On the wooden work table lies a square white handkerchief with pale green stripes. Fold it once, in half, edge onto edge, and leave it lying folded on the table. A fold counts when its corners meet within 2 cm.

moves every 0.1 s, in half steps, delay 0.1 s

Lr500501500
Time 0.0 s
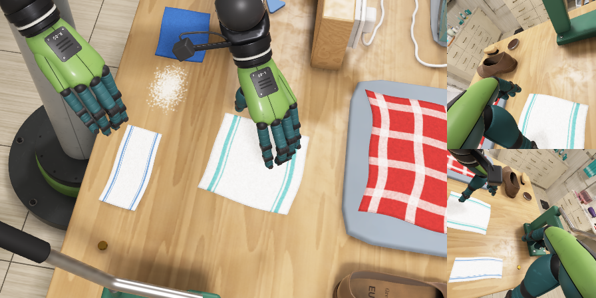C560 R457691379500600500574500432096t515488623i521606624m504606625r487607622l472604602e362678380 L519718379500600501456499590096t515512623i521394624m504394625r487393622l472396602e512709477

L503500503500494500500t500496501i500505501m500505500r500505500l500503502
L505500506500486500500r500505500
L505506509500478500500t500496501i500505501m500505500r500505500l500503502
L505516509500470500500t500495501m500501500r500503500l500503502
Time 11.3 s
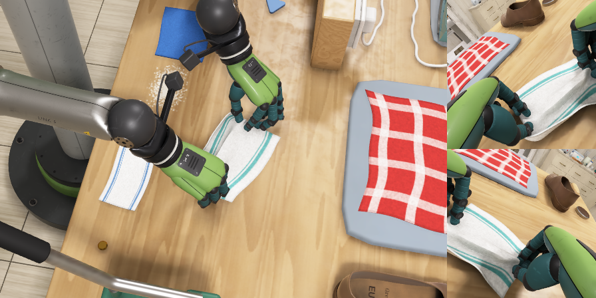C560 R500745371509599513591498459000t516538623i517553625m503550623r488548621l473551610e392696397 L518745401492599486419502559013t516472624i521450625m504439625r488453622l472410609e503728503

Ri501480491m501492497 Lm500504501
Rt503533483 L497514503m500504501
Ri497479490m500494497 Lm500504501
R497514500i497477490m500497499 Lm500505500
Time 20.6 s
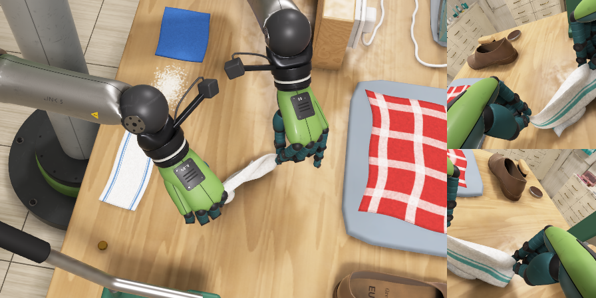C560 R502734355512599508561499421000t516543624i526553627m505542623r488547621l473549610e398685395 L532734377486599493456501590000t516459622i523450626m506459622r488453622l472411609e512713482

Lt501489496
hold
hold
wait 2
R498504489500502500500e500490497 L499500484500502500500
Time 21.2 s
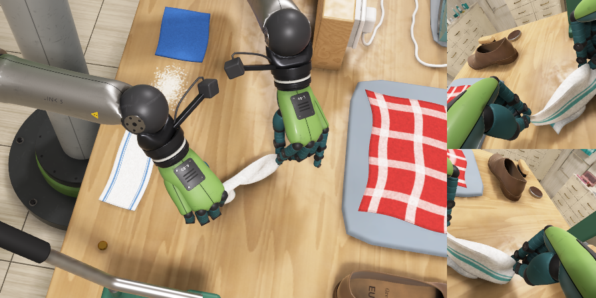C560 R502734355512599508561499421000t516543624i526553626m505542623r488547621l473549610e397685395 L532734378487599492455501590000t516460623i522449626m504459623r488453622l472411609e512713482

R497508476500504500500e503482494 L500500467500504500500
R494512467e506482497 L498500453500504500500
R494518467500504500500e510484502 L498500448500504500500
R494520467e513486505 L501500448500504500500t501486494i497514494m500499500
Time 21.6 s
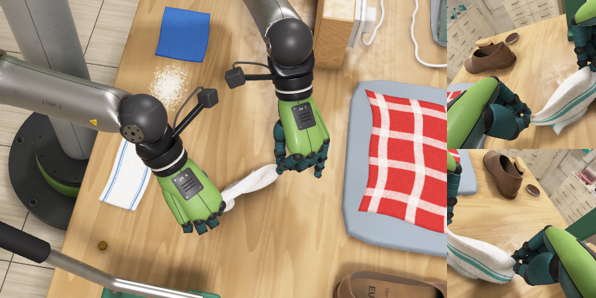C560 R501735351512599508560499420000t516543624i526553626m505542623r488547621l473549610e398682395 L531734371486599493458501591000t516460623i522449626m504459623r488453622l472411609e510711476

R497520470500504500500e515490508 L503500453500504500500
R498516477499504499500e514496509 L504500463500504500500t501487495
R499512487499504499500 L502500476t502489496
R499506493 L500498489499502499500
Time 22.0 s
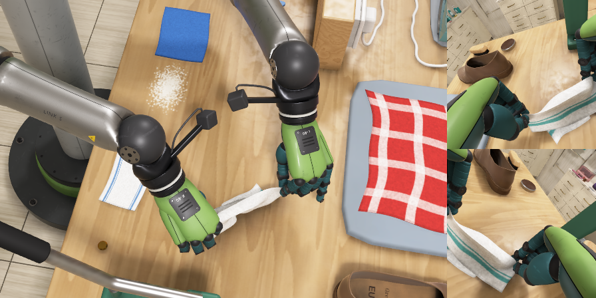C560 R500740345513599507557498418000t516543624i526553626m505542623r488547621l473549610e402680396 L532734361485599494461500592000t514459622i518448626m504458622r488453622l472411609e508705466

L500500497
R500500500
hold
hold
hold
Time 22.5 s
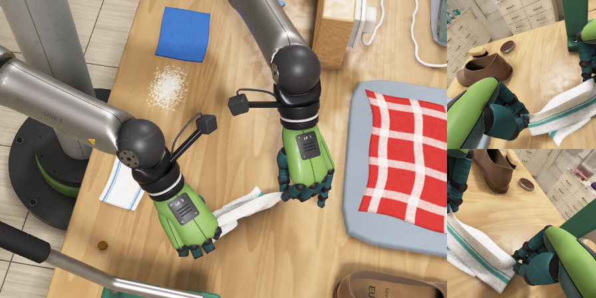C560 R500740344513599507556498417000t516543624i526553626m505542623r488547621l473549610e402680397 L532734360486599494461501592000t514459623i518448626m504458622r488453622l472411609e508704465

R501484501 L500484500
R500468503 L499468501
R494454514 L492452512
R485450528 L485446528
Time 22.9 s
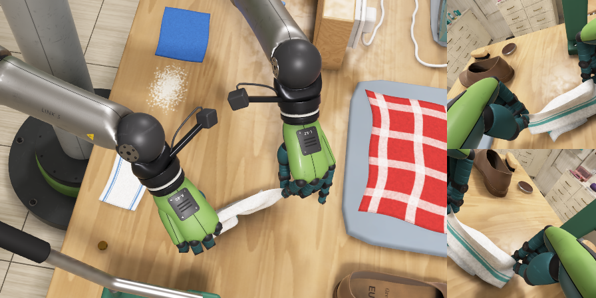C560 R500736345513599507556498417000t516543624i526553626m505542623r488547621l473549610e401678396 L532729360486599494461501592000t514459623i518448626m504458622r488453622l472411609e508704465

R475456544501500501500t501517493m500499500 L475452547t503486495
R468466557t502520491i493482493m500498499 L468462560t503483493i502517493m500501500
R466482558t502524488i493480491e446492471 L468476562t504479491i501519492m500502499
R469494553t504527486i494478490m500497498 L469490555t504476488i501521490m501503498
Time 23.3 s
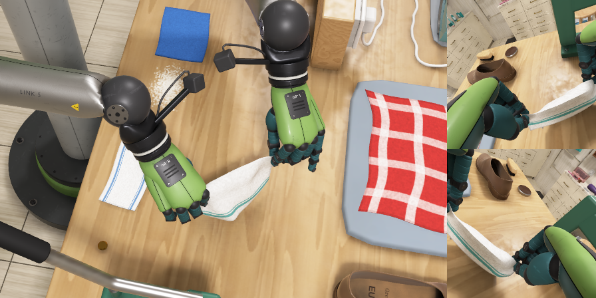C560 R494727355514599507556498417000t515543624i523553626m505541623r488547621l473549610e390676388 L526719371487599493461501592000t515459623i518448626m504459623r488453622l472411609e511706472

R479502539t505530483i496475488m500496497 L478500542t504473486i499523489m501503498l500501500
R488504525t506533481i496473487m501495497 L486502526t503470483i496524488m500504497
Rt505530483i495475488m500496497 L492504512t503473486i497523489m499503498l500501500
Rt503523489i495479491m499497498 Lt501481491i497519492m499501500l500501500
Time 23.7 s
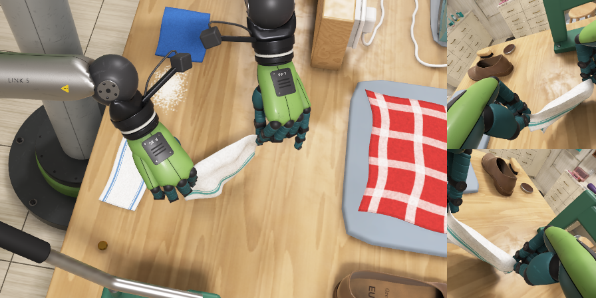C560 R490726362513599507556498417000t515544623i524553627m505542623r488547621l473549610e383676385 L522719379486599493461501592000t517458623i522449626m506460622r488453622l472412609e513711480

R500502500t502515494i496484494m499500500 Lt500488495i498514494m499498501
Lt500488495
hold
hold
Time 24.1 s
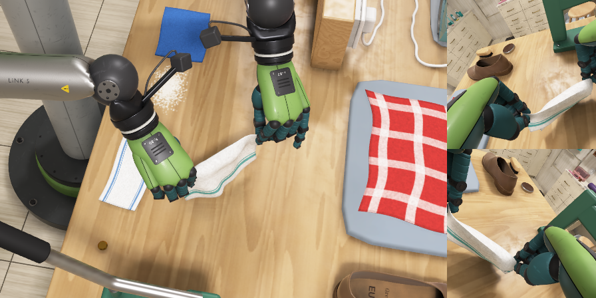C560 R490727362513599507556498417000t514544623i522554627m504542623r488547621l473549610e383676385 L522719379486599494461500592000t516459623i521448626m505459622r488453622l472413609e513711480

hold
hold
hold
hold
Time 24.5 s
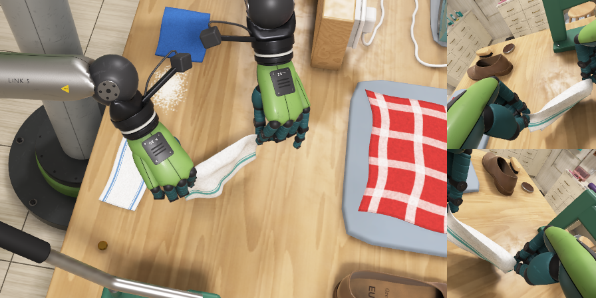C560 R490727362513599507556499417000t514544623i522554627m504542623r488547621l473549610e383676385 L522719379486599494461500592000t516459623i521448626m505459622r488453622l472413609e513711480

hold
hold
R500512497 L501506499
R503522494 L503514494
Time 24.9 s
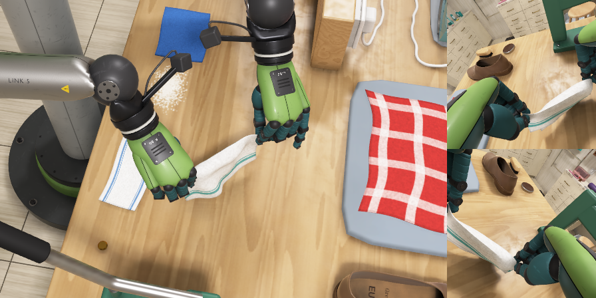C560 R490727362513599507556498417000t514544623i522554627m504542623r488547621l473549610e383676385 L522719379486599494461501592000t516459623i521448626m505459622r488453622l472413609e513711480

R509522483 L511518482
R517514471 L517520468
R520514463 L522520458
R522518458 L525520456t501487495i499516494m500500501
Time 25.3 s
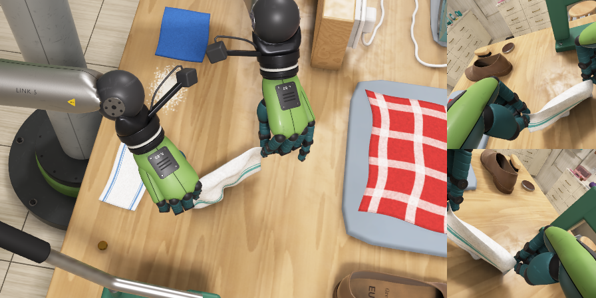C560 R493731357513599507556499417000t514544623i522554627m504542623r488547621l473549610e386678386 L524723374486599494462500592000t516459623i521448626m505459622r488453622l472413609e512710478

R523522457t503517493i498482493 L525520456
R521526461 L523524457t501483493i498518493m500501500l500501500
R518528467t503521490i495481492m501499499 L521526461t502479490i496519492m500501499
R517526471t503523489i492484493m501497499 L517524465t502475488i496520490m500502498
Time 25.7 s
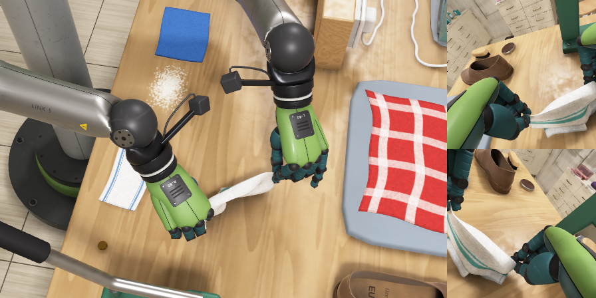C560 R497737349513599508557499418000t515545623i527549625m504542623r488547621l473549610e394679391 L530728364486599494462500592000t516460623i521449626m505460622r488453622l472414609e509707470

R514522477t504526486i492483492m501496498 L514522474t504472485i498522489l500501500
R509516483t504529484i494480490m500495497 L511518482t504469483i497524488m501503498
R505510490t504528485 L505510490l500501500
Rt502522489i495482492m498496498 Lt503474486i497523489m501502499l500501500
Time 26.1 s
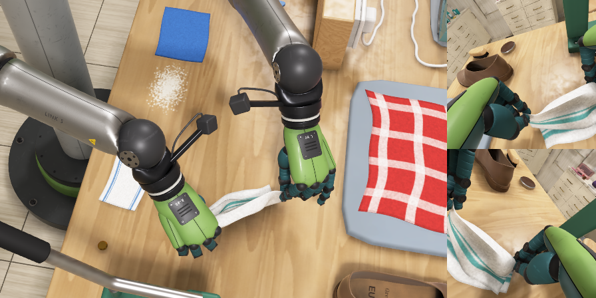C560 R500741344513599508556499417000t517545623i523551626m506544624r488547621l473549610e402680397 L532733359486599494461500592000t516458622i522449626m505461621r488453622l472415609e507704464

R500500500499500499500t502525486i495480490m499495497 Lt502481491i497519491m500499500
Rt504529484i495478489m500494497 Lt501489495i498515494m500497501
Rt503522489i496481492m500496498 Lt501489496
Rt502514494i496486494m499498499 Li498514494
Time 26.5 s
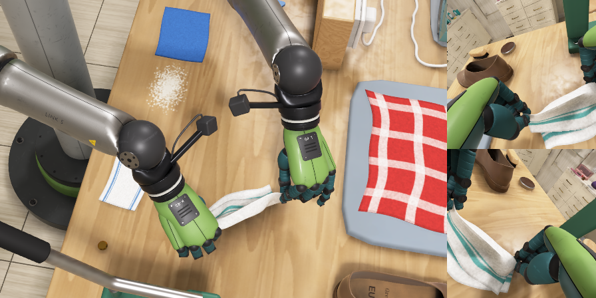C560 R500741344513599507556498417000t514546623i523552626m504543623r488547621l473549610e403681397 L532733359486599494461501592000t515459623i521449626m505459622r488453622l472416609e507704464

Rt503513495m501499500 Lm500499501
hold
hold
hold
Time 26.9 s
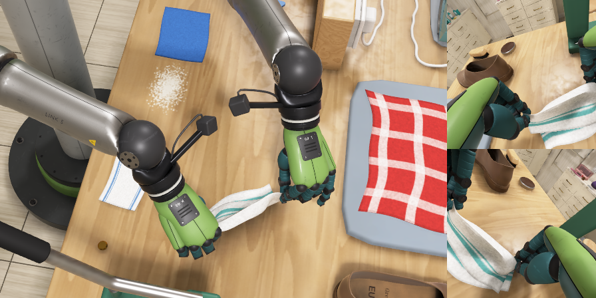C560 R500741344513599507556498417000t515545623i522553626m505543624r488547621l473549610e403681397 L532733359486599494461501592000t516459623i522448626m505459622r488453622l472416609e507704464

Rm500499499
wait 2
L494500508
L487500518
L482500525
L478502526
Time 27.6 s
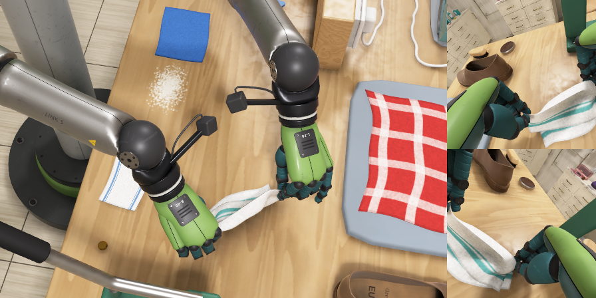C560 R500741344513599507556498417000t515545623i522553627m505543623r488547621l473549610e403681397 L531733361486599494461501592000t516459623i522448626m505459622r488453622l472416609e508705466

L481506523
L487508518
L493506510
L497500503
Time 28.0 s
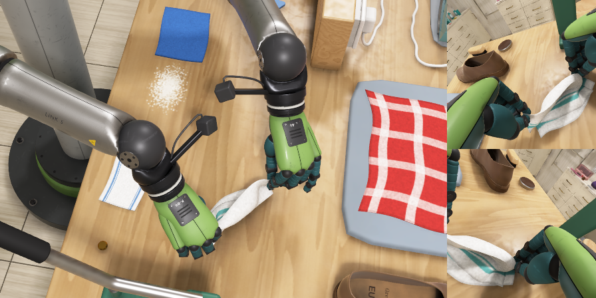C560 R500741344513599507556498417000t515545623i522554627m505543623r488547621l473549610e403681397 L527734366486599493461501592000t516459623i522448626m505459622r488453622l472416609e508710471

hold
L500500500
hold
Rt502514494
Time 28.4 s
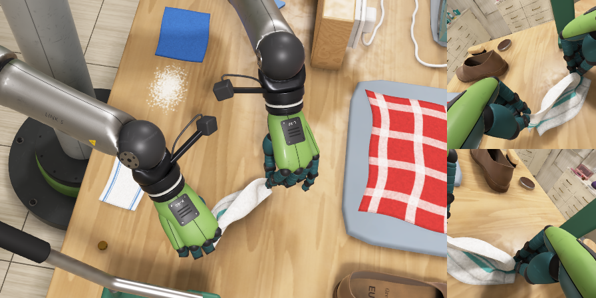C560 R500741344513599507556498417000t515545624i522554627m505543623r488547621l473549610e403681397 L527734366486599493461501592000t516459623i522448626m505459622r488453622l472416609e508710472

hold
hold
hold
hold
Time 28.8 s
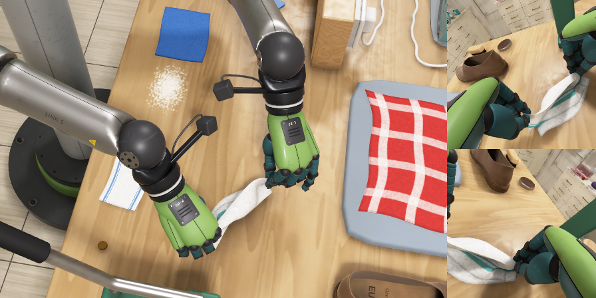C560 R500741344513599507556498417000t515545624i522554627m505542623r488547621l473549610e403681397 L527734366486599494461501592000t516459623i522448626m505459622r488453622l472416609e508710472

hold
hold
hold
hold
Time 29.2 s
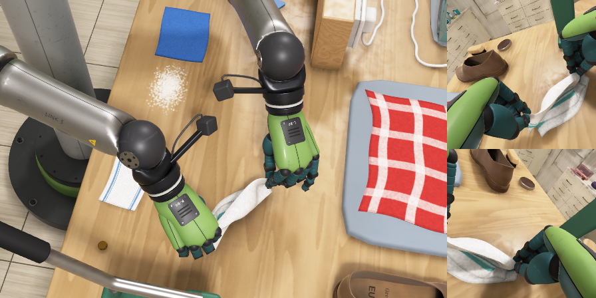C560 R500741344513599507556498417000t515544624i522554627m505542623r488547621l473549610e403681397 L527734366486599494461501592000t516459623i522448626m505459622r488453622l472416609e508710472

hold
hold
hold
hold
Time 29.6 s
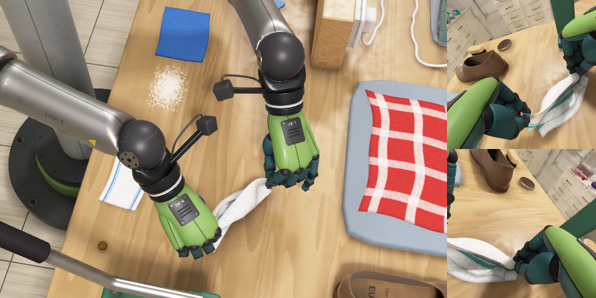C560 R500741344513599507556498417000t515544624i522554627m505542623r488547621l473549610e403681397 L527734366486599494461501592000t516459623i522448626m505459622r488453622l472416609e508710472

hold
hold
hold
hold
hold
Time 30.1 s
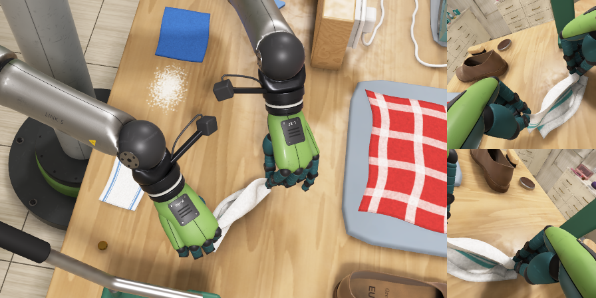C560 R500741344513599507556498417000t515544624i522554627m505542623r488547621l473549610e403681397 L527734366486599494461501592000t516459623i522448626m505459622r488453622l472416609e508710472

hold
hold
hold
hold
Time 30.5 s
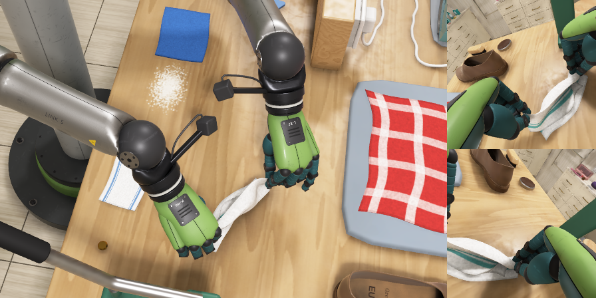C560 R500741344513599507556498417000t515545623i522554627m505542623r488547621l473549610e403681397 L527734366486599494461501592000t516459623i522448626m505459622r488453622l472416609e508710472

hold
hold
hold
hold
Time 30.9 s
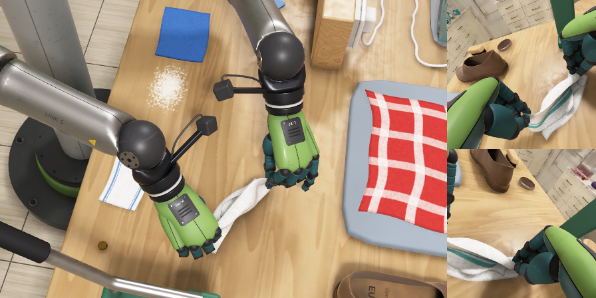C560 R500741344513599507556498417000t515545623i522554627m505542623r488547621l473549610e403681397 L527734366486599494461501592000t516459623i522448626m505459622r488453622l472416609e508710472

hold
hold
hold
hold
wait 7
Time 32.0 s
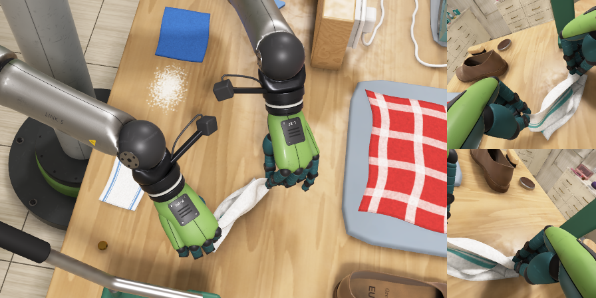C560 R500741344513599507556498417000t515545623i522554627m505542623r488547621l473549610e403681397 L527734366486599494461501592000t516459623i522448626m505459622r488453622l472416609e508710472

hold
hold
hold
hold
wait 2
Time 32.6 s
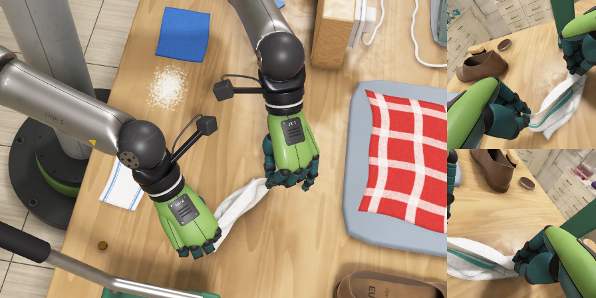C560 R500741344513599507556498417000t515545623i522554627m505542623r488547621l473549610e403681397 L527734366486599494461501592000t516459623i522448626m505459622r488453622l472416609e508710472

hold
hold
R500488503492500494500
R497478508485500487500e446500462
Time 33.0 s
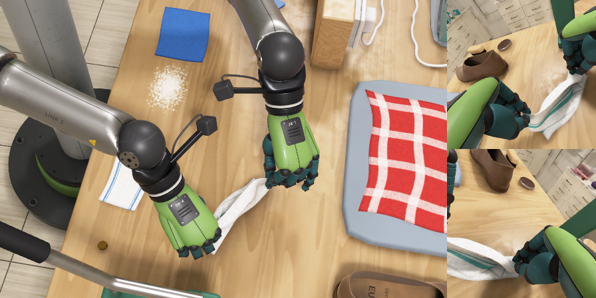C560 R500741344514599506556497417000t515545623i522554627m505542623r488547621l473549610e403681397 L527734366486599494461501592000t516459623i522448626m505459622r488453622l472416609e508710472

R493482522485498481500
R494492538485498481500
R494510541489500488500t502516493i498482493m500499500
R496522537t503520491i497480492m500498499
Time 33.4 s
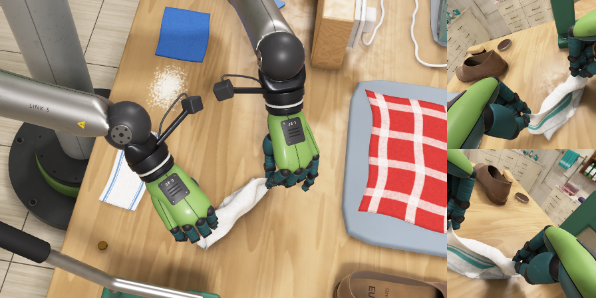C560 R499738350526596494555480419000t515544624i522554627m505542623r488547621l473549610e390682390 L527734366486599494461501592000t516459623i522448626m505459622r488453622l472416609e508710472

R499514520t502518491i496481492
Rt501514494i493486494m500499500
R500500500
Rt503515493i499484493
